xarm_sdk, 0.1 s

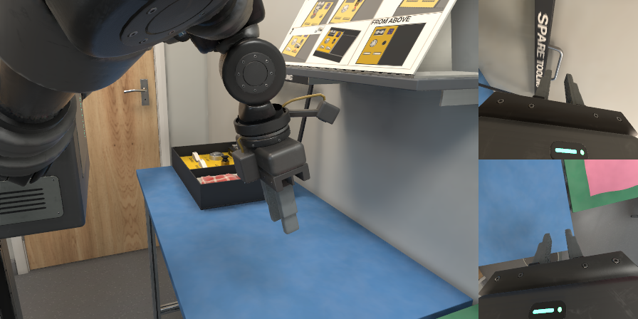R 401 -374 212, 26 1 -97, 0 -100 0, 28. L 707 343 414, 92 -25 -30, 31 0 95, 26. Base. Camera 183 -763 434, 35 89 -30, 93 -36 1
right.set_servo_cartesian([400.6, -374.2, 212.5, -179.7, -15.1, 0.1])
right.set_gripper_position(217)
left.set_servo_cartesian([706.8, 342.9, 413.6, 107.7, 4.4, 76.1])
left.set_gripper_position(203)
base.move(0.0, 0.0, 0.0)

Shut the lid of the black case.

right.set_servo_cartesian([398.8, -378.1, 212.4, -180.1, -14.9, 0.2])
left.set_servo_cartesian([706.8, 342.9, 413.2, 107.7, 4.4, 76.1])
